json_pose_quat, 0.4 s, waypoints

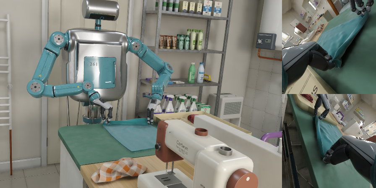R 292 -1 889, 11 9 -99, 79 60 14, 2, tips 14 33 126, 19 49 125, 4 50 125. L 356 241 887, 11 -8 -99, -79 59 -13, 2, tips 19 -31 126, 21 -50 126, 3 -47 126. Base. Camera 1829 -558 1417, -88 43 -21, 43 90 7
{"right": {"position": [0.292, -0.001, 0.889], "rotation": [0.028, 0.441, 0.895, 0.064], "gripper": 0.002, "thumb": [0.014, 0.033, 0.126], "index": [0.019, 0.049, 0.125], "middle": [0.004, 0.050, 0.125]}, "left": {"position": [0.356, 0.241, 0.887], "rotation": [0.031, -0.447, 0.892, -0.060], "gripper": 0.002, "thumb": [0.019, -0.031, 0.126], "index": [0.021, -0.050, 0.126], "middle": [0.003, -0.047, 0.126]}, "base": [0.000, 0.000, 0.000]}

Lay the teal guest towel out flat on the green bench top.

{"right": {"position": [0.288, -0.002, 0.887], "rotation": [0.030, 0.445, 0.893, 0.061], "gripper": 0.000, "thumb": [0.015, 0.040, 0.123], "index": [0.021, 0.052, 0.125], "middle": [0.004, 0.058, 0.125]}, "left": {"position": [0.354, 0.242, 0.889], "rotation": [0.032, -0.451, 0.890, -0.059], "gripper": 0.000, "thumb": [0.016, -0.040, 0.123], "index": [0.021, -0.053, 0.126], "middle": [0.004, -0.055, 0.126]}}
